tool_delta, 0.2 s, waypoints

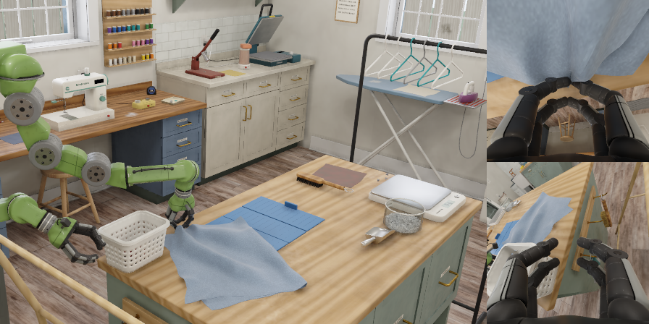R -403 888 1491, 85 53 -1, -31 48 -82, 28, tips 19 -22 146, 18 22 147, -18 22 147, -18 -22 147. L -198 1004 1905, -13 97 22, -87 0 -49, 0, tips 18 11 144, 18 -4 141, -18 -5 142, -18 5 142. Camera 1924, 2 36 93, 100 -5 0

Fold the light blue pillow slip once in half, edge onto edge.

R500500500500500500501t500500500i500500500m500500500r500500500 L500497501500500500500t500473484i500533476m500534476r500466475
